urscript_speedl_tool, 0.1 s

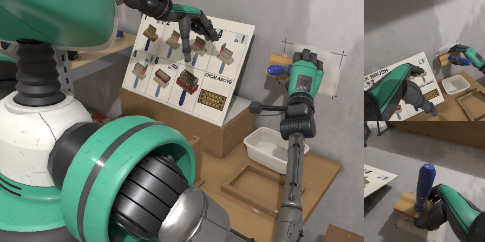R 297 403 901, 18 28 94, 20 -95 24, 54, tips 17 8 125, 21 78 125, 4 78 125, -12 78 121, -28 79 110. L 47 334 901, 39 92 -8, -63 20 -75, 96, tips 15 12 123, 21 -104 125, 4 -106 126, -12 -107 122, -28 -105 102. Base. Camera 692, -1 53 85, 100 1 0

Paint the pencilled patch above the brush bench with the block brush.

speedl(in_tool([0.011, 0.054, -0.017, 0.00, 0.00, 0.00]), a=5) # right
rq_move(151) # right
set_thumb([0.000, 0.000, 0.000]) # right
set_index([0.000, 0.000, 0.000]) # right
set_middle([0.000, 0.000, 0.000]) # right
set_ring([0.000, 0.000, 0.000]) # right
set_little([0.000, 0.000, 0.000]) # right
speedl(in_tool([0.000, 0.000, 0.000, 0.00, 0.00, 0.00]), a=5) # left
rq_move(0) # left
set_thumb([0.000, 0.000, 0.000]) # left
set_index([0.000, 0.000, 0.000]) # left
set_middle([0.000, 0.000, 0.000]) # left
set_ring([0.000, 0.000, 0.000]) # left
set_little([0.000, 0.000, 0.000]) # left
set_base([0.000, 0.000, 0.00])
